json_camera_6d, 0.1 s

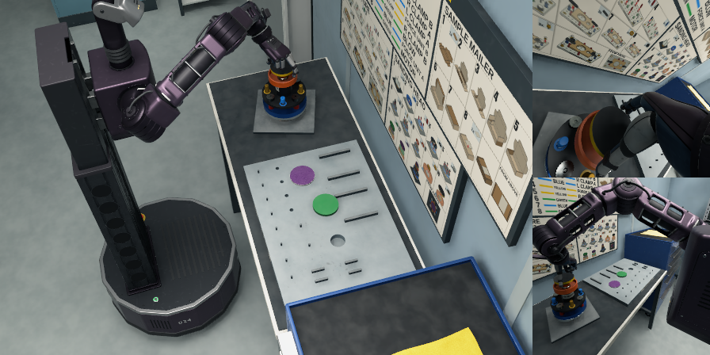R 49 -343 2019, 10 61 79, 81 41 -41, 81, tips 13 -11 103, 20 88 105, 5 89 105, -8 34 55, -18 33 49. Base. Camera 1577, -7 -62 -78
{"arm": {"position": [0.049, -0.343, 2.019], "rotation": [0.572, -0.683, 0.455, 0.814, 0.407, -0.414], "gripper": 0.081, "thumb": [0.013, -0.011, 0.103], "index": [0.020, 0.088, 0.105], "middle": [0.005, 0.089, 0.105], "ring": [-0.008, 0.034, 0.055], "little": [-0.018, 0.033, 0.049]}, "base": [0.000, 0.000, 0.000]}

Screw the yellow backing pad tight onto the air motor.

{"arm": {"position": [0.051, -0.345, 2.021], "rotation": [0.463, -0.713, 0.526, 0.883, 0.324, -0.339], "gripper": 0.081, "thumb": [0.013, -0.012, 0.103], "index": [0.020, 0.089, 0.104], "middle": [0.005, 0.089, 0.105], "ring": [-0.008, 0.034, 0.055], "little": [-0.017, 0.032, 0.050]}, "base": [0.000, 0.000, 0.000]}
